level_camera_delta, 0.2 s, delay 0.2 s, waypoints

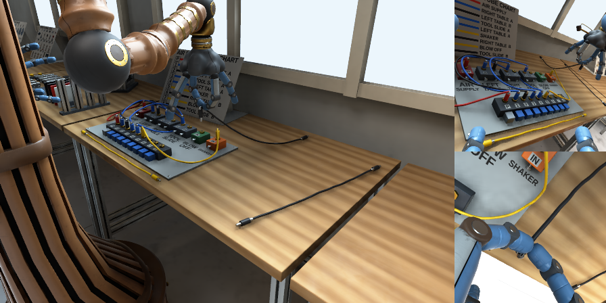R -72 316 954, 0 100 0, 62 0 -79, 0, tips 0 -9 166, 121 0 175, 0 9 166, -121 0 175. L -664 260 1171, 98 -1 19, 5 -95 -32, 195, tips 0 110 179, 110 0 179, 0 -109 179, -109 0 179. Camera 505, 0 44 90, 100 0 0

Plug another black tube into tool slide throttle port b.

R468503563500510501501t500507495i500500500m500491493r500500500 L500500499500499500500t500501500i500500501m500500500r499500500
